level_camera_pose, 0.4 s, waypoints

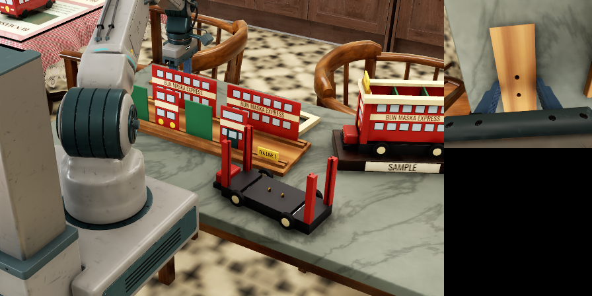R -108 761 1610, 0 100 0, -45 0 -89, 57. Base. Camera 774, 0 52 86, 100 -1 0
R473690653500600500455500411057 B500500500

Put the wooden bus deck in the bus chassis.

R473688653500600500456500410047
